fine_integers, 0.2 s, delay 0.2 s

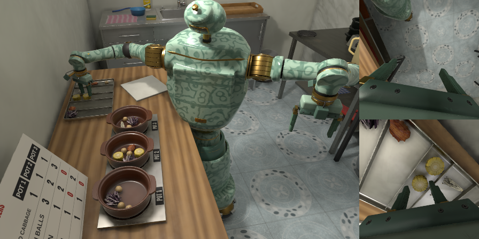R 79 -703 44, 0 0 -100, -23 -97 0, 51. L 399 421 253, 0 0 -100, 0 100 0, 110. Base. Camera 1152 184 794, -77 -23 -60, -28 96 -1
7867,-70254,4404,31177,-3675,-19,5073,39933,42090,25341,18,-31410,2,11000,0,0,0

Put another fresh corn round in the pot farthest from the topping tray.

7827,-70237,4014,31171,-3677,-23,5073,39971,42093,25321,16,-31411,3,11000,-6,-6,3
